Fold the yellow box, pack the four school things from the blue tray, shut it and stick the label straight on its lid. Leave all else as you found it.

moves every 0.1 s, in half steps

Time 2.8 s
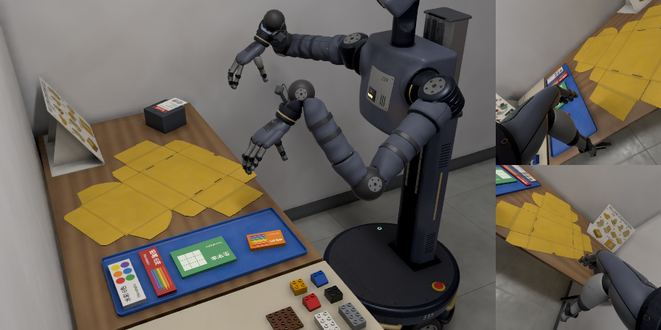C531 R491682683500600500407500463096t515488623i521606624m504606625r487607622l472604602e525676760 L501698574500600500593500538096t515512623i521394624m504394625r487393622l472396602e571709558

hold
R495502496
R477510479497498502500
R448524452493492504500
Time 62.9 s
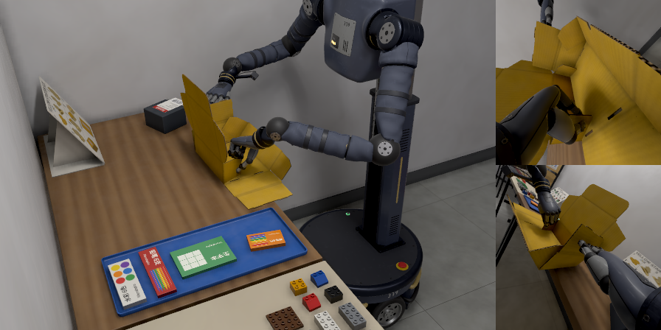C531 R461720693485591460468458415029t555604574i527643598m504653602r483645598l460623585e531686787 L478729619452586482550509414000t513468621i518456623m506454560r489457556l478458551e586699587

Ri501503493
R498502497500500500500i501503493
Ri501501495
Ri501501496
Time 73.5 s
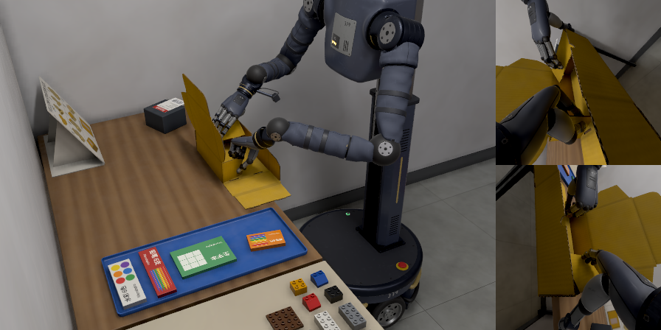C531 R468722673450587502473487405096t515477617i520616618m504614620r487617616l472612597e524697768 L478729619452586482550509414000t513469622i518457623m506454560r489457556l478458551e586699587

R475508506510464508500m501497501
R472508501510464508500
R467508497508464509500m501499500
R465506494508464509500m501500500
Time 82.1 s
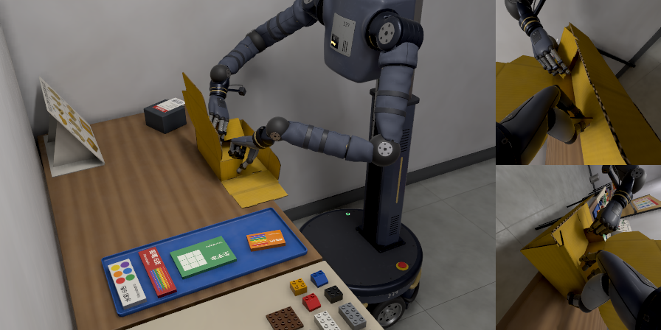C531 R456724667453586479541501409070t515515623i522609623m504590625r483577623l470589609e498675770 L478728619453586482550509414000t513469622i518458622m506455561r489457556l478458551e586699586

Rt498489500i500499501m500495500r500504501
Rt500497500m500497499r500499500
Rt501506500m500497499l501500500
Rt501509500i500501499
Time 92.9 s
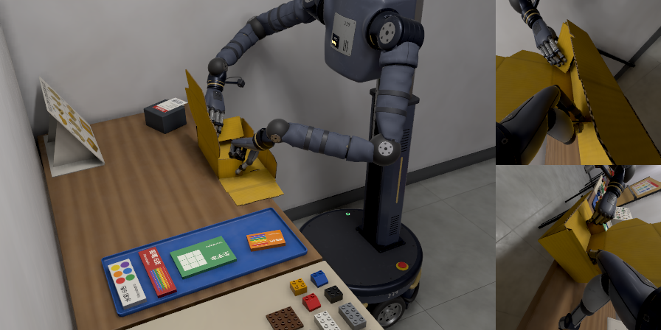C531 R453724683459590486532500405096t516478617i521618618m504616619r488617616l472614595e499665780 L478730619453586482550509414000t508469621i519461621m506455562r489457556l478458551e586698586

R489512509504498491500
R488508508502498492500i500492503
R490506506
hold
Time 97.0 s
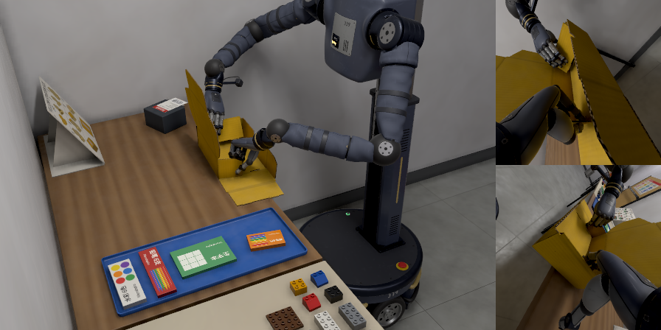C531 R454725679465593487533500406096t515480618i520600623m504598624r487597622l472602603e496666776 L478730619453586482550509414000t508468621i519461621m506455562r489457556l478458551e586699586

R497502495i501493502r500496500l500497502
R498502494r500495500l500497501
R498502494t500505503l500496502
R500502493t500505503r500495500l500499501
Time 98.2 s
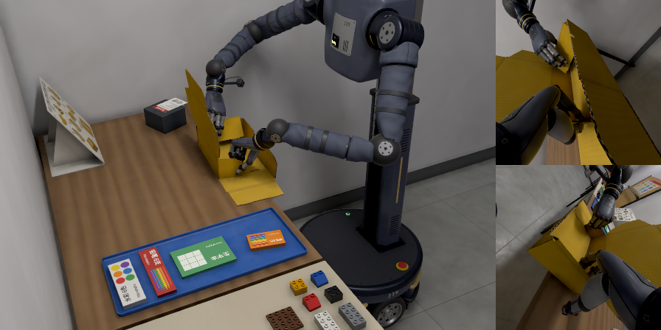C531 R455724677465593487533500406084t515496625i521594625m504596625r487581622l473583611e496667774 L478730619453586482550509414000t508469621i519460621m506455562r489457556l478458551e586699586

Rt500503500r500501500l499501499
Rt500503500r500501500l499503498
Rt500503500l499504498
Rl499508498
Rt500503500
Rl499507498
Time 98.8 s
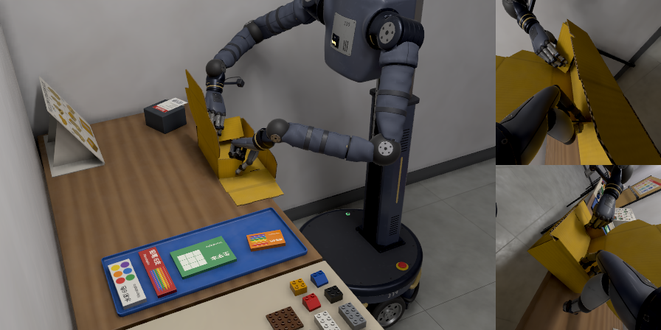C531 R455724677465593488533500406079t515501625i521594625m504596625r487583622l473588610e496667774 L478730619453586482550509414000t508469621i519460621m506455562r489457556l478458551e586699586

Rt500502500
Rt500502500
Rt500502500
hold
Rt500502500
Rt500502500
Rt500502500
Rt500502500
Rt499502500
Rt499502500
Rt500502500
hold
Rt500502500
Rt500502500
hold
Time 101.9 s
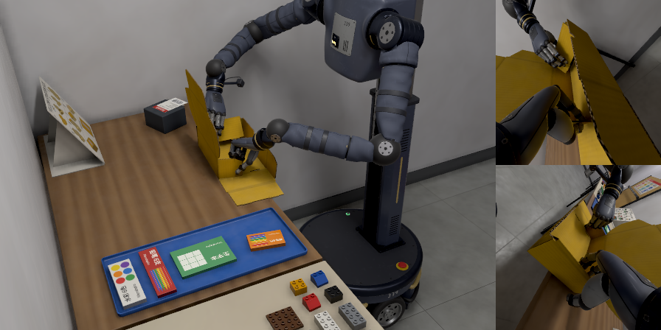C531 R455724677465593488533500406063t515517625i521594625m504596625r487583622l473589609e496667774 L478730619453586482550509414000t508468621i519460621m506455562r489457556l478458551e586699586

Rt500502500
hold
Rt500502500
Rt500503500
hold
hold
Rt500503499
hold
hold
Rt500501500
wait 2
Rt500501500i500496501m500499500r500506500
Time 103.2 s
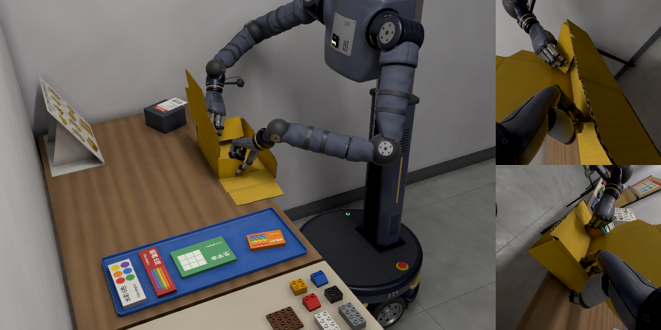C531 R455724677465593488533500406057t515523624i521594625m504596625r487583622l473589609e496667774 L478730619453586482550509414000t508468621i519460621m506455562r489457556l478458551e586699586

Rt500503499i500494501m500498500
hold
Rt500503499m500498500
Rr500499500
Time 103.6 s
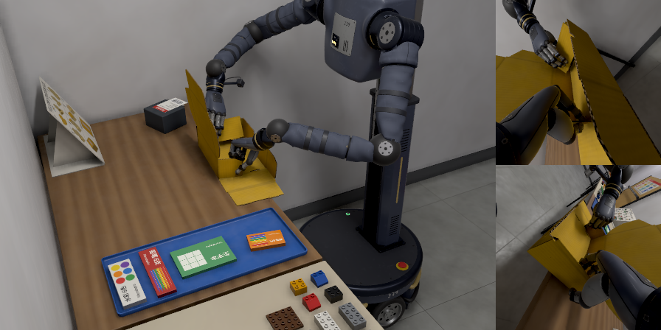C531 R455724677465593488533500406051t516527623i521592626m504594625r487588622l473589609e496667774 L478730619453586482550509414000t508468621i519460621m506455562r489457556l478458551e586699586

Ri500496500r500499500
hold
Rt500501500i500496500
Ri500496500m500499500r500499500
hold
Rt500501500i500495500
R496504498m500499500r500499500
R497506495t500501500
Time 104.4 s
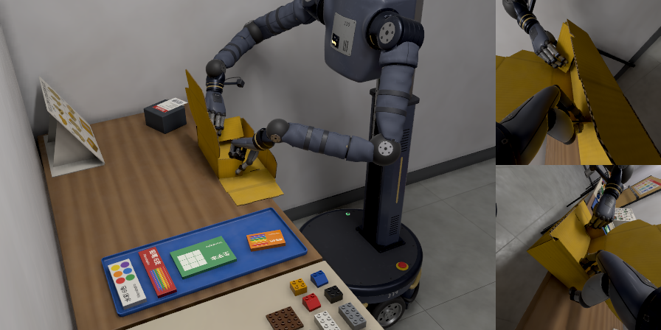C531 R455724676465593488533500406048t516528623i521590625m504593625r487587622l473589609e495667774 L478730619453586482550509414000t508468621i519460621m506455562r489457556l478458551e586699586

R498508494t500501500m500499500
R498508494t500501500i500496501m500499500r500499500
R498506497t500501500m500499500
Rt500501500i500497500m500499500
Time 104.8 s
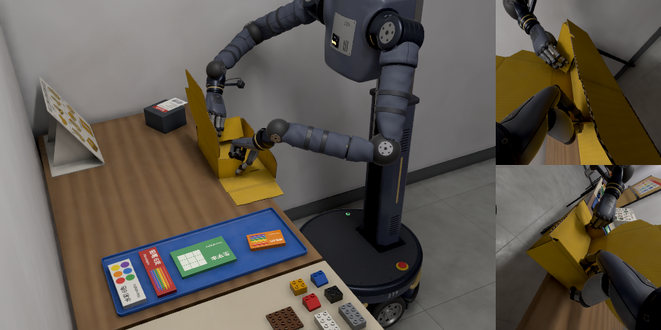C531 R456725676465593487533500406044t516530623i521587625m504591625r487586622l473589609e495667773 L478730619453586482550509414000t508468621i519460621m506455562r489457556l478458551e586699586

Rm500499500r500499500
hold
Rt500501500i500497500m500499500
Rm500499500r500499500
Rm500499500
Rt500501500m500499500
Ri500496500m500499500r500499500
hold
Rm500499500
Rt499501500r500499500
hold
Rm500499500
Rt500501500i500496500r500499500
hold
Rm500499500
Rt500501500i500495500r500499500
hold
L503524501
R496504500m500499500r500499500 L503522501
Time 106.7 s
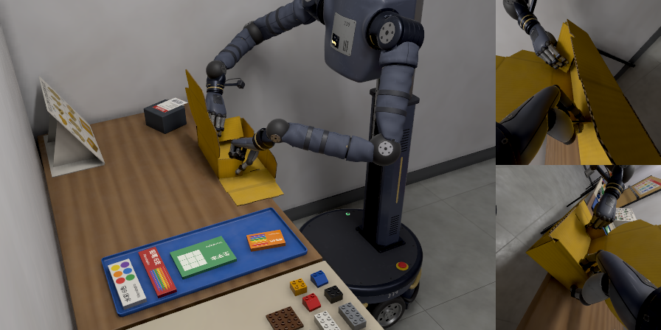C531 R456725675465593488533500406038t515533623i520586625m504588626r488582622l473589609e495667773 L478730619453586482550509414000t508468621i519460621m506455562r489457556l478458551e586699586

R496506500 L503520501
L503518501
R497506499t500501500i500495500r500499500 L503516501
L503514501
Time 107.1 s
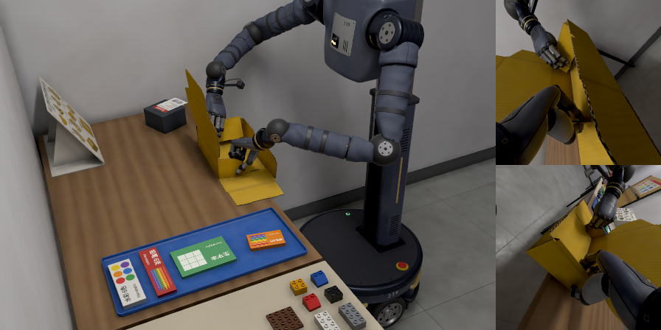C531 R455725675465593487533500406037t515534623i521585625m504587626r488581622l473589609e495668773 L478730619453586482550509414000t508468621i519460621m506455563r489457556l478458551e586698586

R496506500m500499500 L503510501
Rr500499500 L502510499
Ri500496500
Rt500503499i500496500m500499499r500499500 L500510500
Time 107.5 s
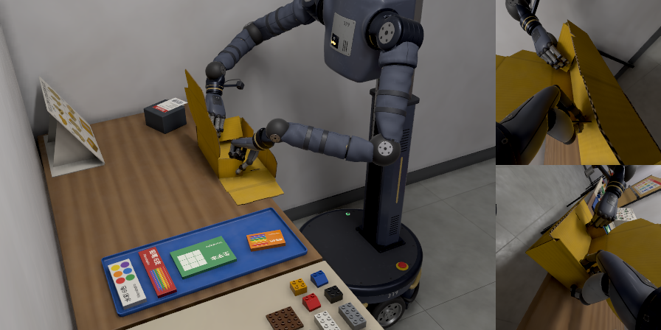C531 R455726676465593488533500406036t515534623i521583625m504586626r488580622l473589609e495668773 L479730619453587482549509414000t508468621i519460621m506455563r489457556l478458551e586698586

Rt500505498i500495500m500498499r500499500
Rt501506498
Rt501507498i500494500r500499500l500501500
Rt501507498m500499500
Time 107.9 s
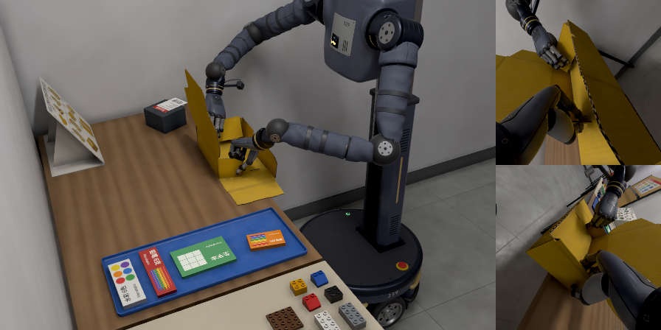C531 R455726676465593488533500406034t515535623i521582625m504585625r488579622l473589609e495668773 L479730619453587483549509414000t508468622i519461621m506455563r489457556l478458551e586698586

Rt501508498i500493500m500498500
Rt501509497
R500504500501500497500t501510497i500492499m500498500r500499500l500499500
R498508501503498493500t501512496i500492499m500498500r500498500
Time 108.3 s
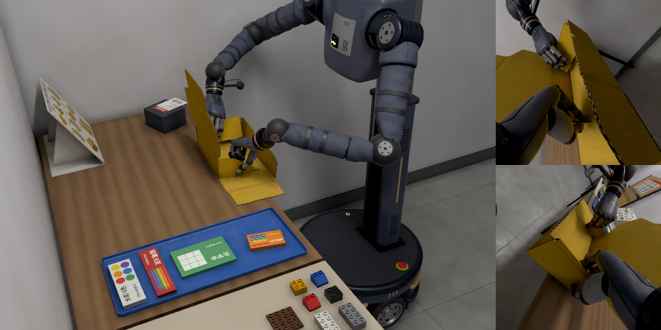C531 R455726676466593488533500406031t515536623i521581625m504583625r488579622l473590609e495668773 L479730619453587483549509414000t508468622i519461621m506455563r489457556l478458551e586698586

R498512501504496491500t502512496i500491499
R498514501505496490500t502513496i500490499m500498500l500499500
R500518500505496490500t502513496m500498500l500498501
R500520500506496487500t503514495i500489499
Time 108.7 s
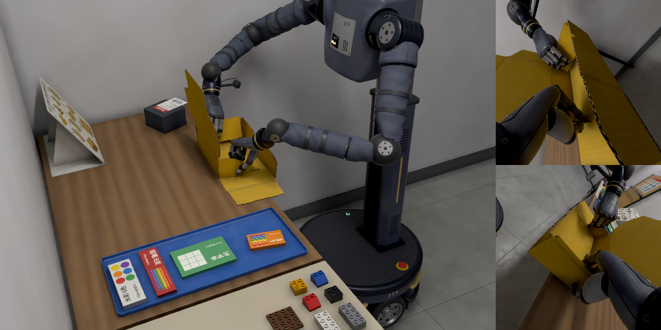C531 R455727676472595489535500406027t515538622i520580625m504580625r488577622l472588609e494668771 L479730619453587482549509414000t508468622i519461621m506455563r489457556l478458551e586698586

R500520500506498487500t503514495i500489499m500498500
R501500497499500503500t503515495i501489499m500498500r500499499l500501500 L497502499500500500500
Rt503516494i501489499r500498499l500502499
Rt503518493i500488499m500497500r500496499
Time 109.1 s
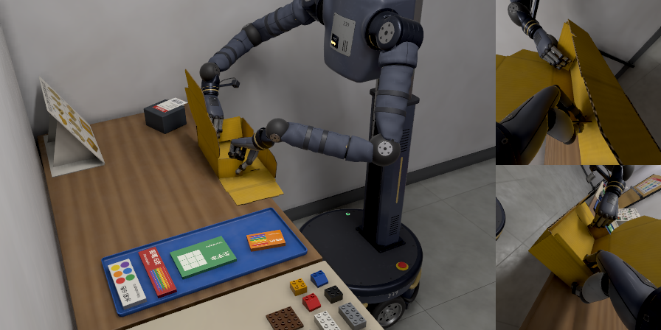C531 R455727676473596489536500407024t516539622i521578625m504578625r488576621l473587610e494668771 L478730619453587482550509414000t509469622i519461621m506455563r489457556l478458551e586698586

Rt502519492i500486498m500497499r500497500
Rt502520491m500497499
Rt502521491i500485497m500497499r500498500
Rt502522490i499485497
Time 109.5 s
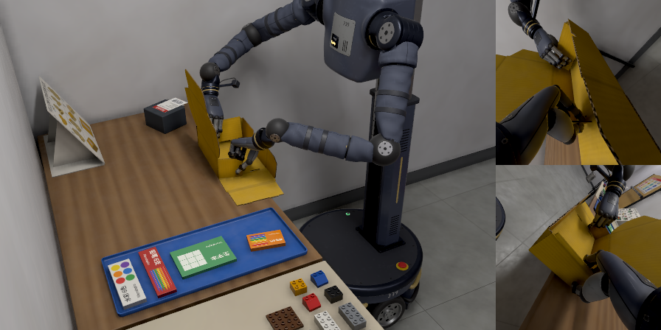C531 R455727676473596490536500407021t516540622i521577625m504576624r488574621l473586610e494668771 L478730619453587482550509414000t509469622i519461621m506455563r489457556l478458551e586698586

R504502495t502523490i499484497m500497500
Rt502523489i499483497r500498500
Rt503524488i500482496m500496499r500497500
Rt503525488i500481496m500495499r500496499 Lt509469486
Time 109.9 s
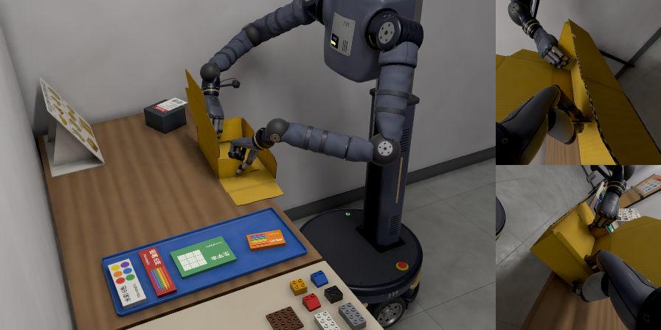C531 R455727676473596490536500407019t516542622i521576625m504575624r488573621l473586610e494668771 L478730619453587482550509414000t509469622i519461621m506455563r489457556l478458551e586698586

Rt503526487l499503499
Ri499481495r500498500
Rt503527486i499480495r500498500
Rt504527485m500495499r500497500
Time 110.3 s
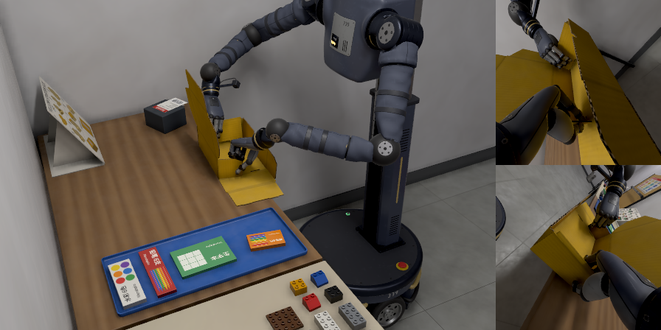C531 R455728676473596490536500407017t516543622i520575625m504575624r488572621l473585610e494668771 L478730619453587482550509414000t508469622i519461621m506455563r489457556l478458551e586698586

Rt504528485i500479495r500497499
Rr500498499
hold
Rr500498500
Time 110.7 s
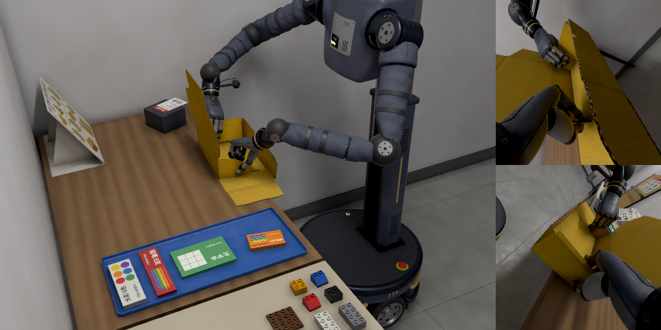C531 R455728676473596490536500407016t516543622i521575625m504574624r487572621l473585610e494668771 L478730619453587482550509414000t508469622i519461621m506455563r489457556l478458551e586698586

Rr500496500
hold
Rr500498500
Rr500501500
hold
Rr500499499
Rt503526486r501496499
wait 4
R500500500
hold
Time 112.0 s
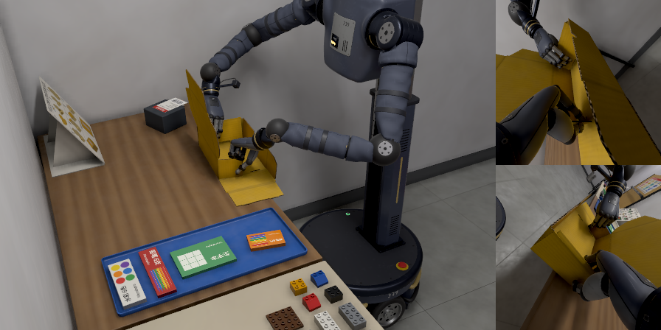C531 R455728676473596490536500407016t516544622i521575625m504574624r488572621l473586610e494668771 L478730619453587482550509414000t508469622i519461621m506455563r489457556l478458551e586698586

Rt503527486i499478494m500494498r500494499
hold
R500500500
hold
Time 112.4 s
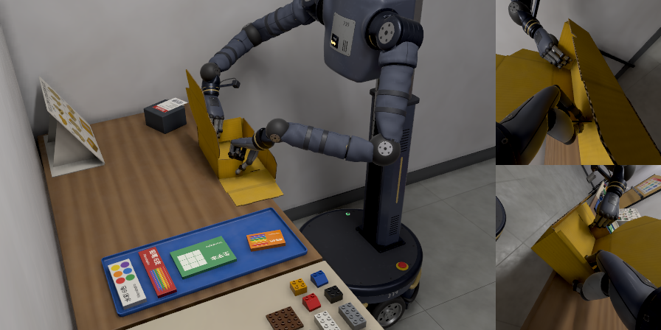C531 R455728677473596490536500407015t516545622i521575625m504574624r488571621l473586610e494668771 L478730619453587482550509414000t508469622i519461621m506455563r489457556l478458551e586698586

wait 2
Lt508469487i506526481
Rt502515493i500488497m500497499r500497499l500501500
Rt500501500i500499500m500499500r500499500l500501500
Rt500499500i500501500m500501500r500501500
Rt500498500i500502500m500503500r500503500l500502499
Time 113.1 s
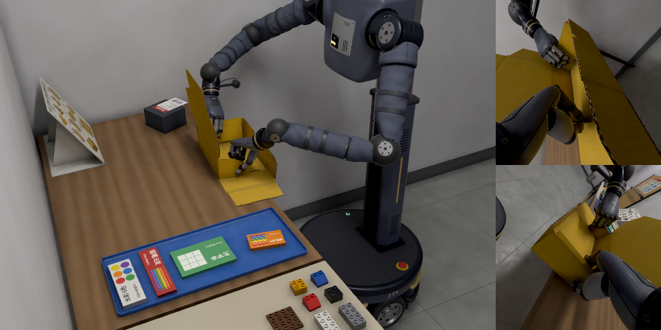C531 R455727676473596489536500407019t516542623i521576625m504575624r488572621l473587610e494668771 L478730619453587482550509414000t508469622i519461621m506455563r489457556l478458551e586698586

Rt500498500i500503500m500504500r500504500l500504499
Rt500499499l500502499
Rl499500500
Rr500499500l500497501
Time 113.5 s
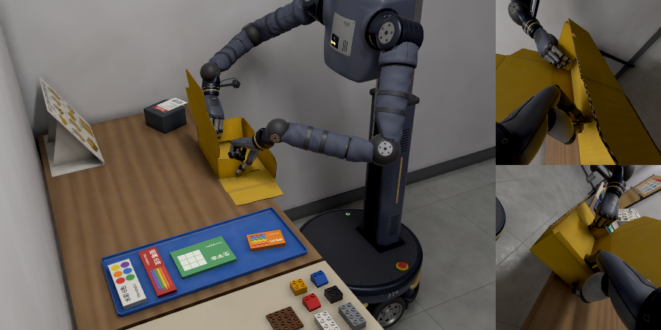C531 R455727676473596489536500407026t516539622i521580625m504579624r488576621l473585610e494668771 L478730619453587482550509414000t508469622i519461621m506455563r489457556l478458551e586698586

R501502497r500497500
R505504492r500496500l500498500
R506504491502502499500l500497500 L500502500
R506504491502504499500t500503499i500499500m500498500l500493500
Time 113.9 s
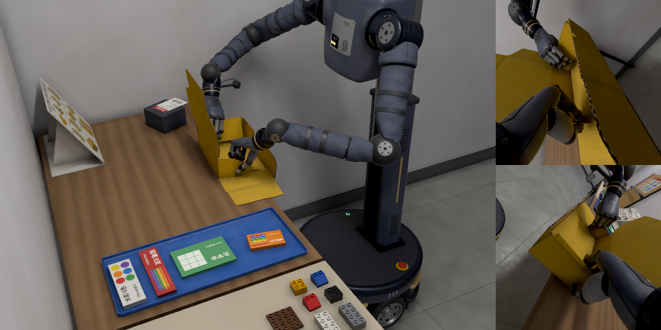C531 R456728676473596490535500406028t515536623i521580625m504579624r488573621l473582611e494668770 L478730619453587482550509414000t508469622i519461621m506455563r489457556l478458551e586698586

R506506494t500505499m500496500l499495500
R506508494t501507499m500494500r500498500l500493500
R504510495501500497500t502508498m500494500l500494500
R504512495501502494500t502510498i500499500m500494500l501494499
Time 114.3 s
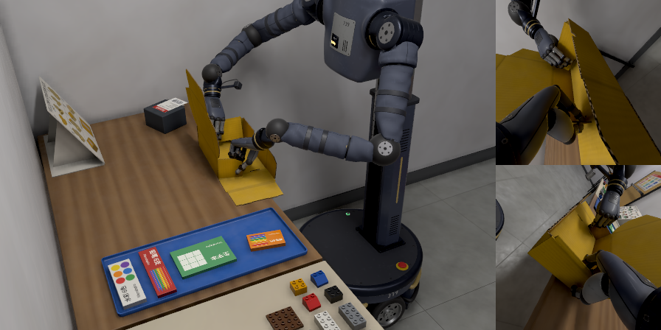C531 R456728675473596491534500406028t514534624i521579625m504574624r488572621l473574611e494669770 L478730619453587482550509414000t508469622i519461621m506455563r489457556l478458551e586698586

R502514496503500493500t503511497i500497500m500495500
R505516497503500493500t503512496i500495500m500496499r500501500
R504512495501500494500t504513496i500493500m500496499
R504510495t504514495
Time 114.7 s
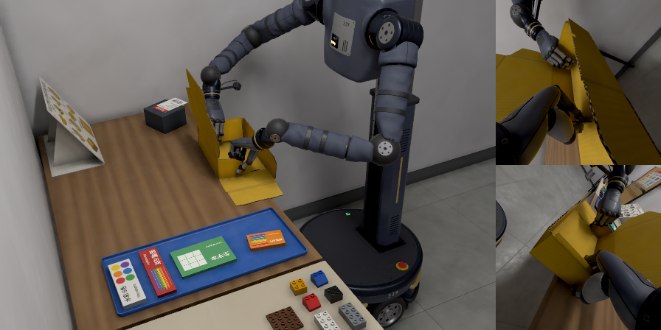C531 R456730675477597492533500406022t514535623i521574625m504571624r488572621l473571610e494670768 L478730619453587482550509414000t508469622i519461621m506455563r489457556l478458551e586698586

hold
Rt504514495
Rt504514495
Rt504515495i500498500m501497500
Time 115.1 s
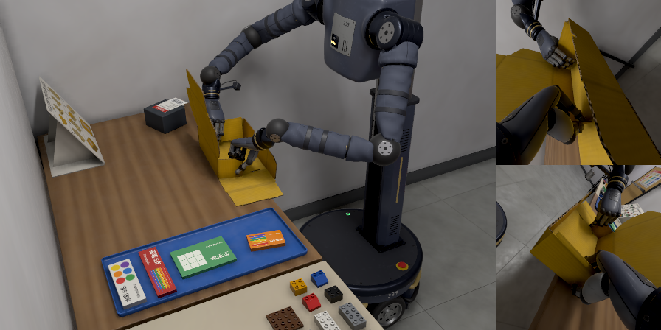C531 R456730675477597492533500406020t514537623i521573626m504571624r488572621l473571610e494670768 L478730619453587482550509414000t508469622i519461621m506455563r489457556l478458551e586698586

Rt502507498i500494499m500499501r500495500l499499499
Rt503518493i500486497m500495499
Rt505530485i500480494m500491498
Rt505532483i499481494m500491497
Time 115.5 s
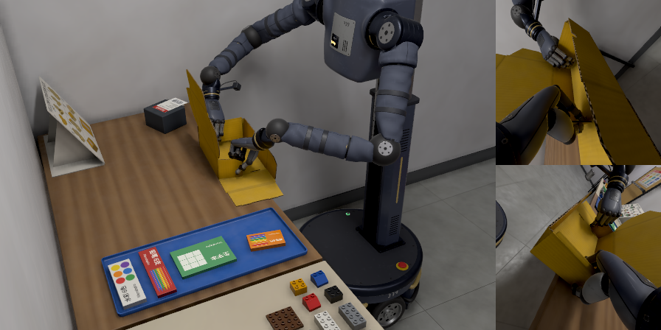C531 R457731675477597493533500406014t515539622i521569625m504568624r488568622l472569609e494670768 L478730619453587482550509414000t508469622i519461621m506455563r489457556l478458551e586698586

Rt505530484i499482494m500492497r500498500l500499500
Rt505526486i499482494m500492497r500497500l500498500
Rt505525487m500491497r500494498
hold
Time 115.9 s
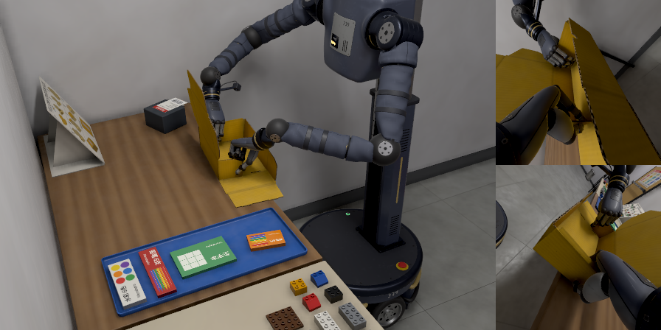C531 R457731675478597493533501406009t514543621i521567624m504567623r487566622l472568609e494670768 L478730618453587482550509414000t508469622i519461621m506455563r489457556l478458551e586698586

Rr501494498
Rm501493498r501496499
hold
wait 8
R500498496496500512500
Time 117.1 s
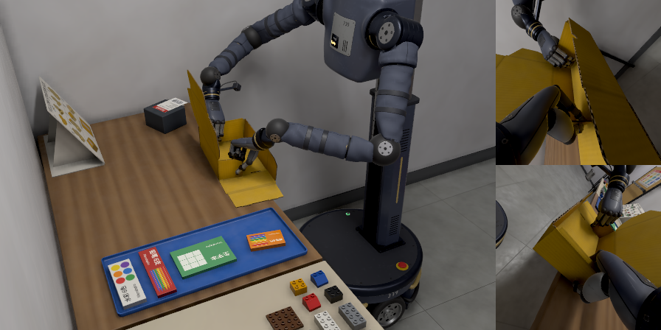C531 R457731675478597493533501406008t515543621i521566624m505566624r488565621l472568609e494670768 L478730618453587482550509414000t508469622i519461621m506455563r489457556l478458551e586698586

R500496496491500527500
R501494494490502533500 Lt508468486
R498492494487502532500i499484495m500492496r500495499
R498494494487500532500t505526487i499482495m500490496l500498500
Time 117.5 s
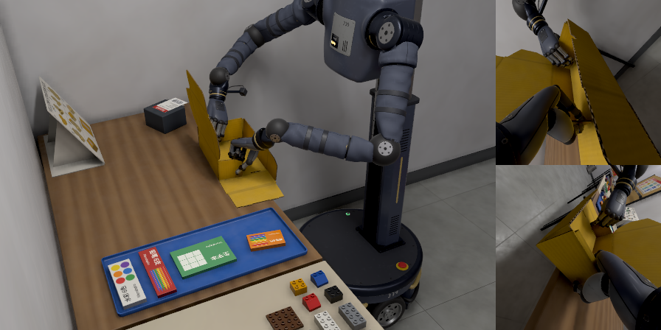C531 R456730675458590487532501405008t514543621i521566624m505566624r488566621l472568609e497670773 L478730618453587482550509414000t508469622i519461621m506455563r489457556l478458551e586698586

R497494495487500532500
R497494495489500528500
R494498494492500524500t505528485i499484494m500492497r500495498
R485502491494496516500
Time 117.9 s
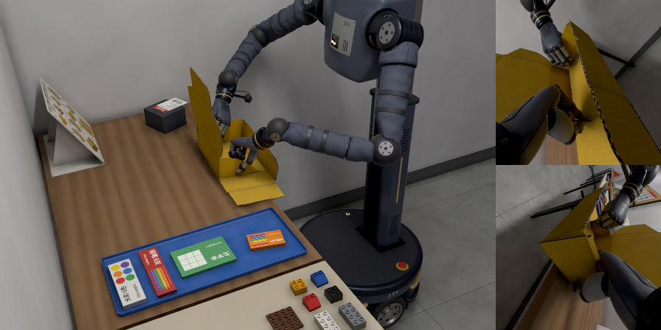C531 R455730674442579481532501405007t515542622i521564625m505564624r488564621l472566609e501672777 L479729618453586482550509414000t507469622i519461621m507454562r489457556l478458551e587698586

R475504487495488508500
R465504482498482504500
R459506481498480504500i499486495
R462508482496482505500
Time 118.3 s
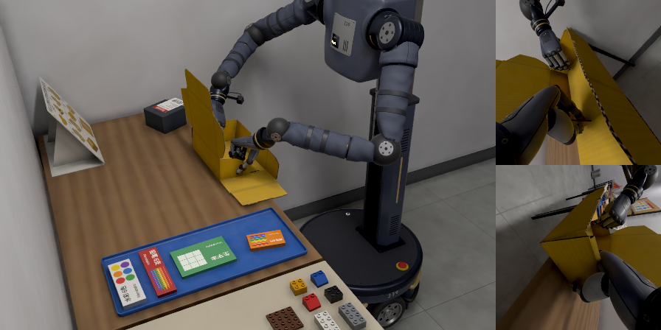C531 R449730671444579475542501409007t516541622i521563624m505564623r487563621l472566609e496669773 L479729618453586481550509414000t508470622i519461621m506454563r489457556l478458551e586698586

R470512486496486505500e484498479
R481516493m500494497
R489520498
hold
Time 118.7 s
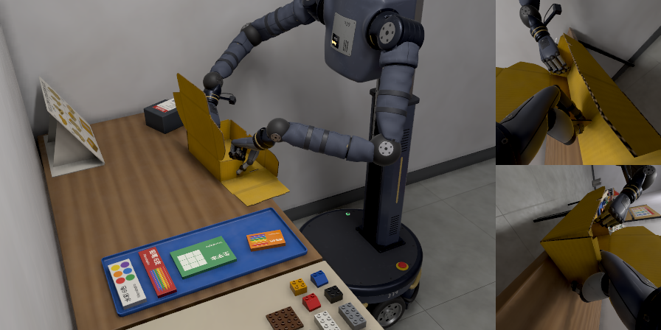C531 R446730669446580472547501412006t517541622i521563624m505563623r488563621l472566609e493668769 L479729618453587481550509414000t508471622i519461621m506454563r489457556l478458551e586698586

Rt503530482i500485494m500495498
Rt503530483
hold
Rr500497500
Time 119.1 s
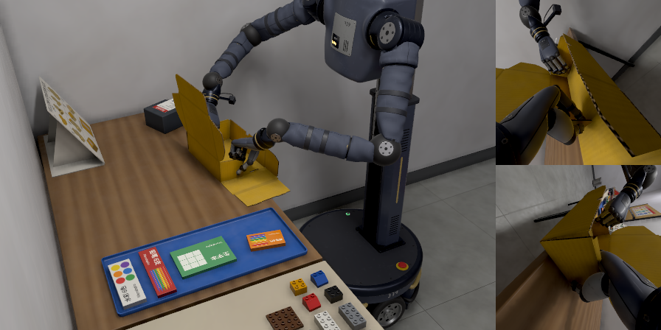C531 R446730669446580473547501412006t518542622i522562624m505563623r487563621l472566609e493668769 L479730618454587482550509414000t508471622i519461621m506454563r489457556l478458551e586698586

R497518499
R497524499
R496530500r500496499 Lt508466485i506525482
R496532500
hold
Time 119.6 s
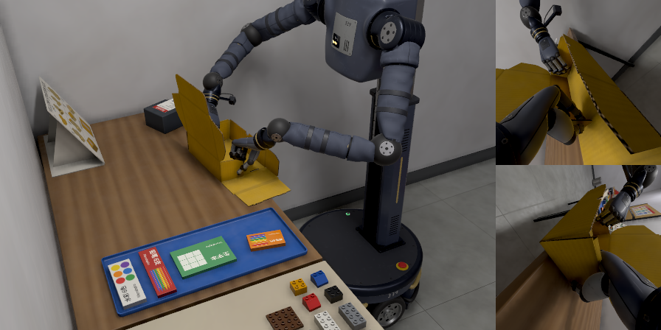C531 R446730669446580473546501411005t518542622i522561624m505563623r487563621l472566609e493668769 L479729618453587482550509414000t508471622i519461621m506454563r489457556l478458551e586698586

Rm500496499
hold
Rt502527485i499488496m500497499
Rt500520491i499492498m500499500r501498499
Rt500515493i499495498m499500500
Rt499512495i499497499m500501500r500499500
Rt499509496i499498499m500501500r500499500
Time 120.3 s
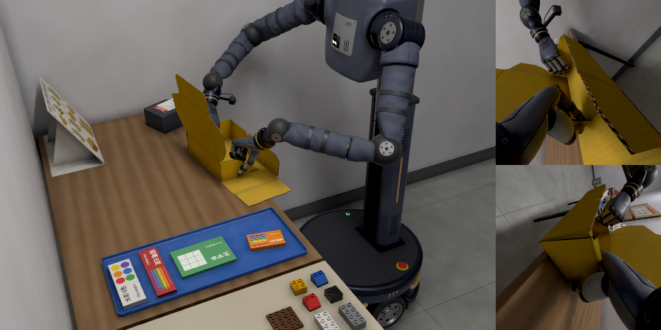C531 R446730669446580473546501411007t518541622i521563624m504564623r488563621l472566609e493668769 L479730618453587482550509414000t508471622i519461621m506454563r489457556l478458551e586698586

Rt499508498i499498500m500501501
Rt499507498i499499500m500501501r500499500
Rt499506498i500499500m500501501
Rt499506498m500501500
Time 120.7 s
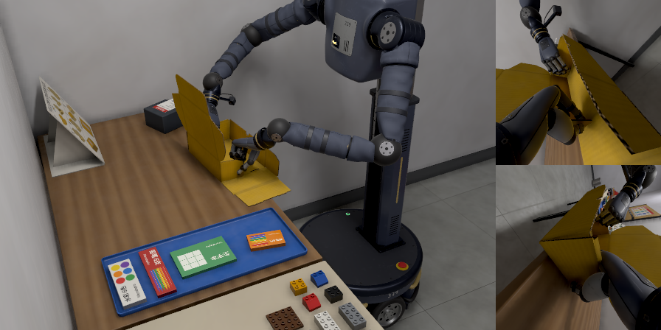C531 R445730669446579472547501412009t518540623i521563624m504565624r488563621l472566609e493668769 L479730618453587482550509414000t508471622i519461621m506454563r489457556l478458551e586698586

R497530502495496508500t498505498i500499500
hold
R497532502m500501500 Lt507466485
R497536502m500499500l500499500
